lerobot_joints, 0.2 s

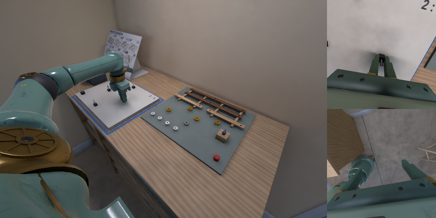R joints 169 83 -133 107 164 -147 83, 380 -469 1098, 0 0 -100, 0 -100 0, 110. L joints 60 81 -50 74 112 -101 23, 447 630 890, 6 6 -100, 0 -100 -6, 15. Torso joints 265. Base. Camera 159 59 1311, 56 53 -63, 69 -73 0
{"right_j1.pos": 169.3, "right_j2.pos": 83.0, "right_j3.pos": -133.0, "right_j4.pos": 106.7, "right_j5.pos": 163.5, "right_j6.pos": -146.7, "right_j7.pos": 82.6, "right_grip.pos": 100, "left_j1.pos": 59.9, "left_j2.pos": 80.6, "left_j3.pos": -49.9, "left_j4.pos": 74.4, "left_j5.pos": 112.4, "left_j6.pos": -101.3, "left_j7.pos": 23.1, "left_grip.pos": 13, "t1.pos": 265.2, "forward.pos": 0.0, "left.pos": 0.0, "turn_left.pos": 0.0}

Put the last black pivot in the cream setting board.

{"right_j1.pos": 169.4, "right_j2.pos": 83.1, "right_j3.pos": -133.0, "right_j4.pos": 106.7, "right_j5.pos": 163.6, "right_j6.pos": -146.8, "right_j7.pos": 82.7, "right_grip.pos": 100, "left_j1.pos": 61.3, "left_j2.pos": 78.2, "left_j3.pos": -49.8, "left_j4.pos": 69.9, "left_j5.pos": 114.8, "left_j6.pos": -105.3, "left_j7.pos": 22.1, "left_grip.pos": 0, "t1.pos": 265.0, "forward.pos": -0.1, "left.pos": -0.2, "turn_left.pos": 0.0}
